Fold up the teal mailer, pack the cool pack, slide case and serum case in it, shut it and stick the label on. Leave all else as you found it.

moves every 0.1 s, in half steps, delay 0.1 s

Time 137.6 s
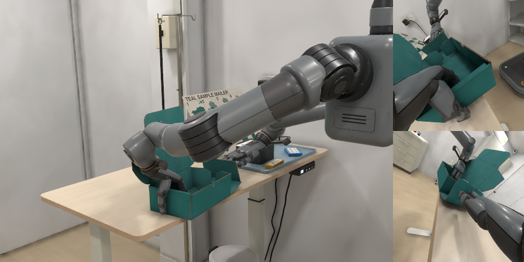C512 R539626627477597488414474456031t558603574i534648587m506653601r478644597e651559626 L478624558502600493439496421059t517492623i527416624m506417623r485421621e503552471

R487546491500496500500i499497506
R481534482500498500500i499495507
R480520480500498500500i499496506
R482506484i500499503m500499502
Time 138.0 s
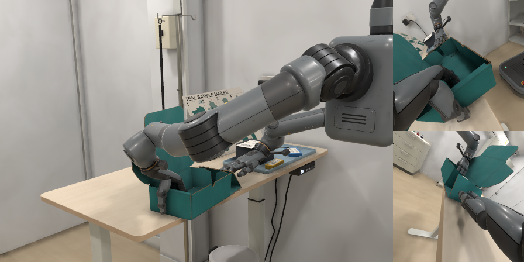C512 R537633625475596486415472455030t558603574i534645592m506653600r478644597e647563624 L478624558502600493439496421059t517492623i527416624m506417623r485421621e503552471

R486498486i500499503m500500501
R489494488i500498503m500499502
R489492491m500499501
R488492492
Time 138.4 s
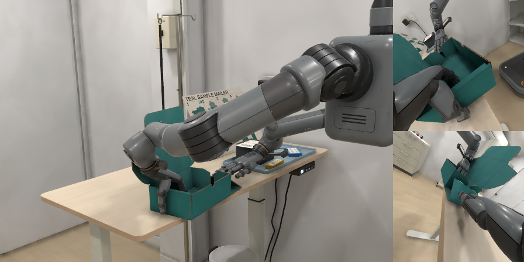C512 R535632622475596486416471455029t558603574i533643596m506653602r478644597e647563624 L478624558502600493439496421059t517492623i527416624m506417623r485421621e503552471

R490492494
R491494495
hold
hold
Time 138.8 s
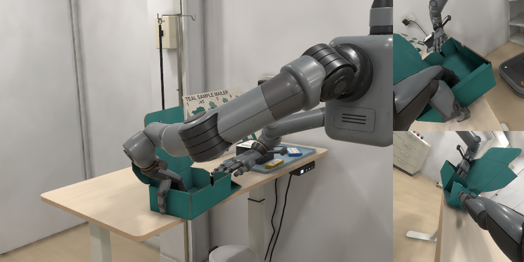C512 R534630621475596487416472454028t558603574i533642597m506653601r478644597e647562625 L478624558502600493439496421059t517492623i527416624m506417623r485421621e503552471

Rm500501499
hold
R496504499
R497506497
R501508496501502498500e505494504 L503534484489504501500
R508508491501504498500e515490505 L503534484489506501500
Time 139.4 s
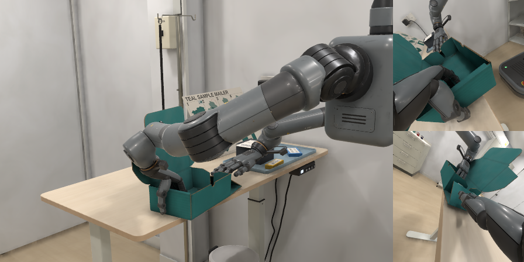C512 R535631620475596487415472455029t558603574i533643596m506654601r478644597e647562625 L478624558502600493438496421059t517492623i527416624m506417623r485421621e503552471

R513504485501506498500 L506536484489508501500
R518504479501508498500m500499501 L507536482489510501500
R521504476501508498500 L510534479489512501500
R521504476501508498500 L510534479489514501500
